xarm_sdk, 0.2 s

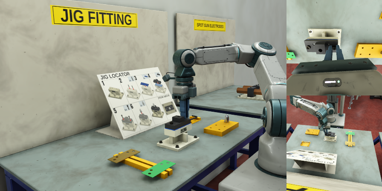R 417 21 104, 0 1 -100, 12 -99 -1, 12. Camera -159 858 376, 68 -71 -18, -73 -69 -4
arm.set_servo_cartesian([417.3, 21.0, 104.1, -179.5, 0.2, 6.9])
arm.set_gripper_position(93)

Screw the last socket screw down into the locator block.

arm.set_servo_cartesian([417.4, 20.4, 104.0, -180.0, 0.1, -20.2])
arm.set_gripper_position(0)
